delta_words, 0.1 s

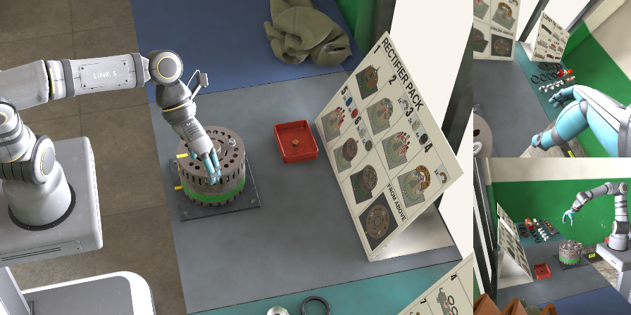R -87 1054 872, 0 100 0, 53 0 -85, 61, tips 12 2 104, 20 76 105, 6 76 105. Base. Camera 1279, -2 76 65, 100 2 0

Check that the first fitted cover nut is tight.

R left 1 up 3 near 18 ccw 11 open 7t500495500i500505500m500505500
